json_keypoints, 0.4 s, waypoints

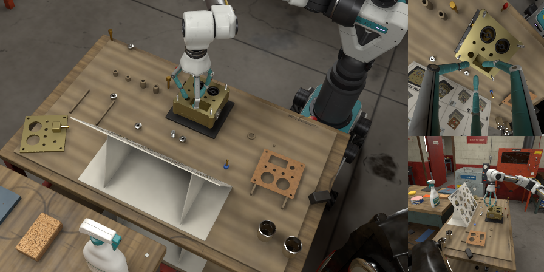R 666 -358 138, -1 1 -100, -17 99 1, 38, tips 0 -25 199, 22 12 199, -22 13 199. Base. Camera 1451 65 1250, -51 -24 -83, -51 86 7
{"arm": {"points": [667.8, -359.2, 258.2, 671.3, -386.1, 137.9, 661.6, -329.4, 138.6], "thumb": [0.0, -25.3, 199.1], "index": [21.7, 12.4, 199.4], "middle": [-21.9, 12.6, 199.2]}, "base": [0.0, 0.0, 0.000]}

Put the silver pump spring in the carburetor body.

{"arm": {"points": [742.8, -378.3, 206.0, 739.4, -405.4, 86.0, 746.1, -350.5, 86.1], "index": [21.1, 12.5, 199.9], "middle": [-21.1, 12.5, 199.8]}, "base": [0.0, -0.5, 0.000]}
